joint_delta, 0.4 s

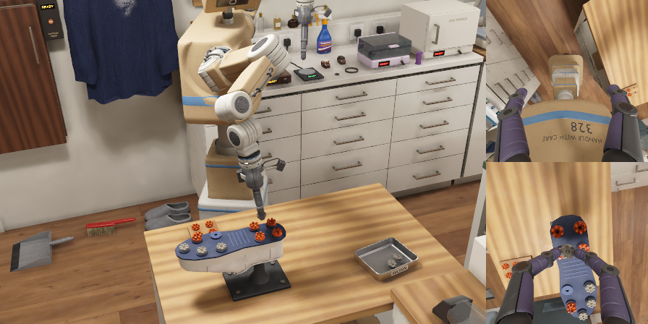R joints 124 35 94 92 69 19 -144, 199 -669 1030, 15 -1 -99, 22 -97 5, 20, tips 0 -18 146, 0 19 147. L joints 162 -16 -119 78 -40 76 -68, 283 -28 1268, 0 0 -100, 0 -100 0, 126, tips 0 75 146, 0 -74 147. Torso joints 560. Base. Camera 362 -1873 1880, -14 86 -50, 99 14 -4

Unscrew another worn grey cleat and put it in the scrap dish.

R505434589519450458634485t500505498i500494498 L501499499498500502500500 T499 B500500500
